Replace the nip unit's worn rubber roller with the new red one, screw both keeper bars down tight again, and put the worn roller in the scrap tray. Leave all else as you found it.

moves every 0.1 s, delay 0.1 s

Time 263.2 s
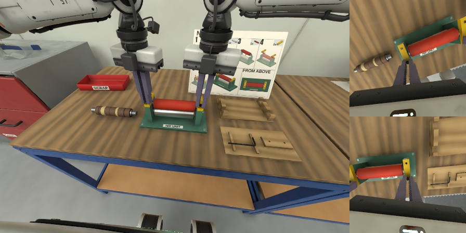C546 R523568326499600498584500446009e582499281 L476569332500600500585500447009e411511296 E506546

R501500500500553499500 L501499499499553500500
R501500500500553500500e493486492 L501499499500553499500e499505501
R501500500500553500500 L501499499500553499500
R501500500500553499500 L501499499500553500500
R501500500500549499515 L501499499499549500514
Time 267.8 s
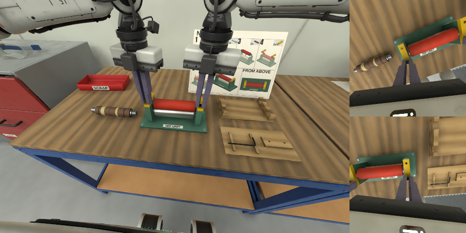C546 R523568326499600498584500446008e583499281 L476568332500600500585500448009e410511296 E506546

R501500500500553500500 L501500499500554500500
R501500500500553500500 L501500499500553500500e500505502
R501500500500553499500 L501500499499553500500
R501500500500553499500 L501500499499554500500
R501500500500549499515 L501500499499551500514
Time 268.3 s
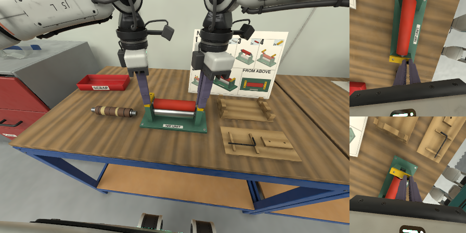C546 R523568326498600500498500400008e579492277 L476568332499600500501500400009e410515297 E506546

R501500499500532500509 L501500499499533500508
R501500499500510500500 L501500499499511499500
R501501499499482499500 L501500499500483499500
R500501500500458500500 L499500500500459500500e499492497
R500500500500448500500 L499500500500449500500
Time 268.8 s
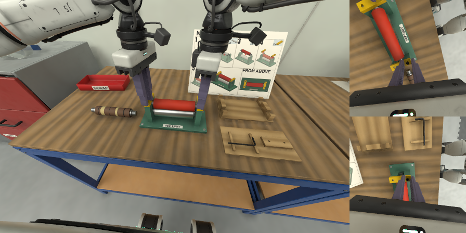C546 R523569326499600499481499402017e579493277 L476569331500600500482500402023e410515297 E506546

R500500500500447500500 L501499500500447500500
R499500501500447500500e504510505 L500500500500447500504
R500500501500447500500 L500500501500447500500
R500499500500447500500 L500500500500447500500
R500500500500447500500 L500500500500447500500e500490496
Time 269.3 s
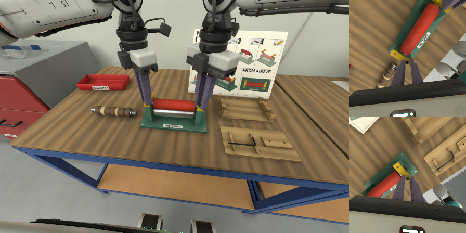C546 R523568326500600498574499432017e582499281 L476568332500600499574500433017e410512296 E506546

R500500500500448500500 L500501500500447500500
R500500500500448500500 L500500500500447500500
R500500500500447500500 L499500500500447500500
R500500500500447500500 L500499500500447500500
R500500500500447501500e503508503 L500500500500447500500e502489495
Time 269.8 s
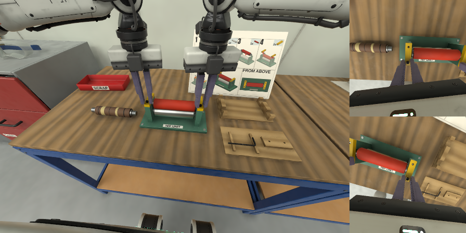C546 R523568327501600499596499527017e584505284 L476568332501600500596499528017e411507294 E506546

R500500500500447501500 L500500500500448500500
R500500500500447500500 L500500499500448500500
R500500500500447500500 L501500500500447500500
R499501500500447500500 L500500500500447500500
R500501500500451500483 L500500500500450500483
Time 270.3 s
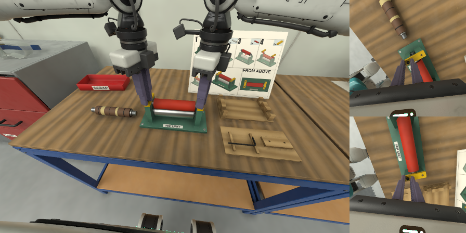C546 R523568327501600500528500596017e585510286 L475568332501600500527499596017e412502291 E506546

R500500500500468500500 L500500500500468500500
R500500500500486500500 L500500501500486500500
hold
hold
hold
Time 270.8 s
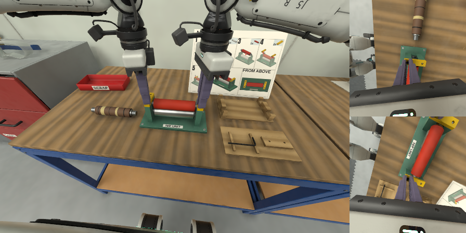C546 R523568327501600501487499599009e586512286 L475568332500600501486499599009e412500291 E506546

R500501500500500500500
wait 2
R500501500500522500500e499493498 L500500499500522500500e500501501
R500501500500545500500 L500500499500545500500
R500501500500553500500 L500500499500553500500
R500501500500553500500 L500499499499553500500
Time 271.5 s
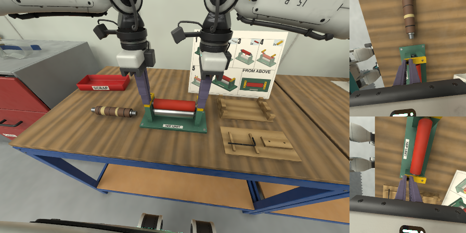C546 R523569327501600500530499595009e585509285 L475569332501600501529499596009e411503292 E506546

R500501500500553500500 L500500499499553500500
R500501500500553500500e498489495 L500500499500553500500
R501501500500553500500 L500499499500553500500
R501501501500553500500 L501499500500554500500e499507503
R501501501500553499500 L500500500500554500500
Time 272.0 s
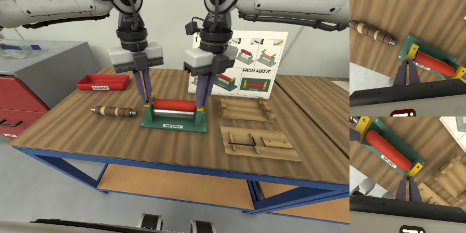C546 R523568327500600499597500524009e584503283 L476568332500600500597500526009e411508294 E506546

R501501501500553499500 L500500500500553500500
R501501501500552499500 L500500500499553500500
R501501501500552499500 L500500500499553500500
R501500501501553499500e495486493 L500500500500553500500e500505502
R502500500501553499500 L500500500500552500500
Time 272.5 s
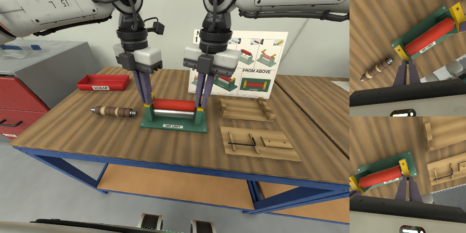C546 R523569326499600498572499430009e582498280 L476569332500600499572500431009e410512296 E506546

R502501500500553500500 L501500500500552500500
R502501500500553500500 L501500499500553500500
R502501500500553499500 L501500499500553500500
R502501500499549499515 L501500499499550500514
R501501500499532499508 L501500499499533500508
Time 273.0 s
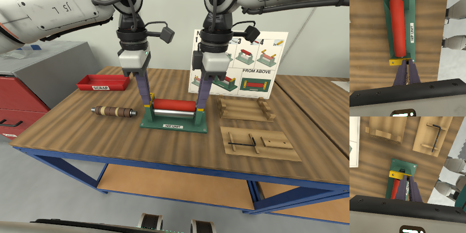C546 R523569326498600500479500402009e579492277 L476569332499600500480500402009e411517298 E506546

R501501500500511499500 L501500499500510500500
R501501500500482499500e500501501 L501500499500482500500e499494498
R501500500500458500500 L500500500499458500500
R500499500500448500500 L500499500500448499500
R500500499500447500500 L500500500500447500500
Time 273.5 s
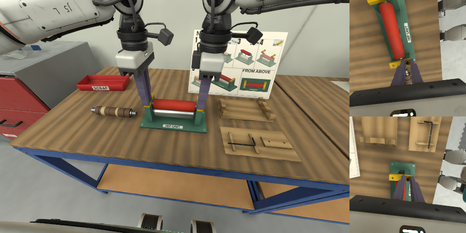C546 R523569326498600499501499400017e580494278 L476569331500600499502499400017e410515297 E506546

R499500499500447500500 L499500500500447500500
R500500500500447500500 L500500500500447500500e500491496
R500500500500447500500 L500500500500447500500
R500500500500447500500 L500500500500447500500
R500500501500447500500e504509504 L500500500500447500500
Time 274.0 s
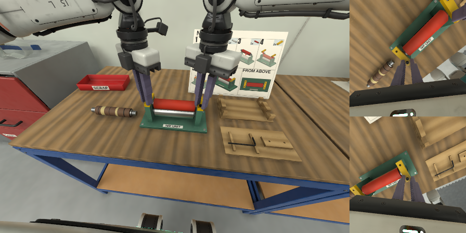C546 R523569326500600498586499449017e583501282 L476568332500600499586500450017e410511296 E506546

R500500501500448500500 L500500500500447500500
R500500500500448500500 L500500500500448500500
R500500500500447500500 L500500500500448500500e501489495
R500500500500447500500 L501500500500447500500
R500500500500447500500 L501500500500447500500
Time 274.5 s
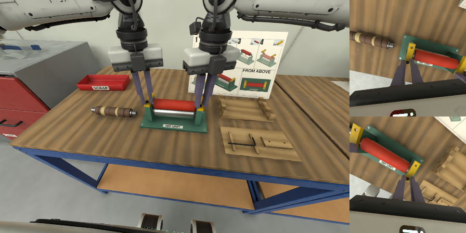C546 R523569327502600499589499546017e584506284 L476569332501600500588499547017e411506293 E506546

R500501500500447501500e502507503 L500500500500447500500
R500501500500447500500 L500500500500447500500
R500500500500447500500 L500500500500447500500
R500500500500451500483 L500500500500451500483
R500500500500468500500 L500500500500468500500
